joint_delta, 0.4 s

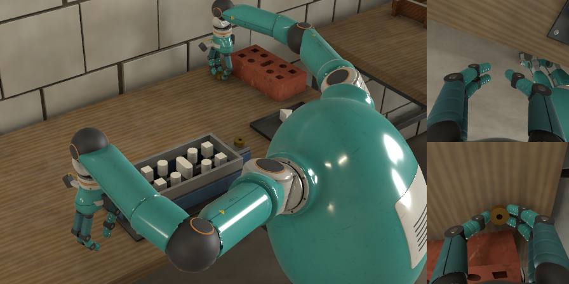R joints 87 71 -56 48 -94 91 -155, 595 -520 872, 0 0 -100, 88 -48 0, 24, tips 0 -20 145, 12 23 146, -12 20 146. L joints 116 121 -79 116 -69 99 -77, 347 459 1029, -1 0 -100, -15 -99 0, 24, tips 0 21 146, 12 -20 146, -12 -20 147. Torso joints 412. Base. Camera -391 1312 2059, 39 -72 -58, -87 -49 2

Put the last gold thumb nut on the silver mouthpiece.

R544511500499496546492485t500509497i500492498m500492498 Lt500500499i500499499m500499499 B500500500
